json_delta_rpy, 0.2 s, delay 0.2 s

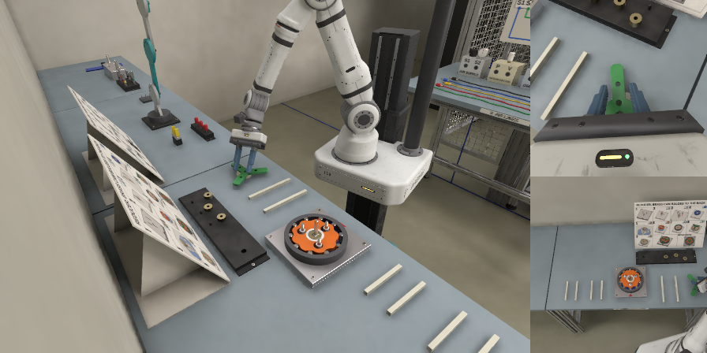R 416 -221 43, 59 19 -78, 31 -95 0, 36. Camera 1033 436 619, -61 -55 -56, -65 76 -4

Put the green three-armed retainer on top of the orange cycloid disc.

{"arm": {"position": {"x": 0.3, "y": 0.6, "z": -3.1}}}
